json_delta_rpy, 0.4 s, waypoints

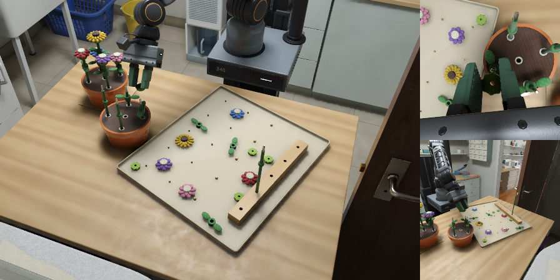R 593 -150 193, 61 6 -79, 9 -100 0, 23. Base. Camera 1383 331 898, -66 -23 -71, -34 94 2

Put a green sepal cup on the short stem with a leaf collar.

{"arm": {"position": {"x": -17.9, "y": -58.5, "z": -10.8}, "rotation": {"roll": -0.5, "pitch": -0.2, "yaw": -7.7}, "grip": 0.21}}
